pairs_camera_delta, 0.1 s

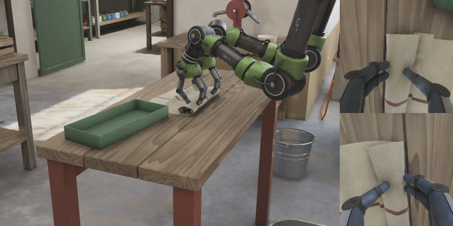R 151 -89 1705, 18 95 24, 88 -4 -47, 26, tips 0 -21 144, 12 22 146, -12 22 146. L 86 -46 1577, 18 95 24, -88 5 47, 25, tips 0 21 145, 12 -21 147, -12 -21 146. Base. Camera 511, -1 -94 -33

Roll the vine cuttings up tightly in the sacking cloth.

R: position x=+0 y=+1 z=+1 grip=-15 thumb thumb_x=+0 thumb_y=+0 thumb_z=+0 index index_x=+0 index_y=-3 index_z=-1 middle middle_x=+0 middle_y=-3 middle_z=+0 | L: position x=+3 y=+1 z=-1 rotation rx=+1.5 ry=-0.9 rz=+2.6 grip=+1 thumb thumb_x=+0 thumb_y=+2 thumb_z=+0 index index_x=+0 index_y=-1 index_z=+0 middle middle_x=+0 middle_y=-1 middle_z=+0 | base forward=+0 left=+0 turn_left=+0.0
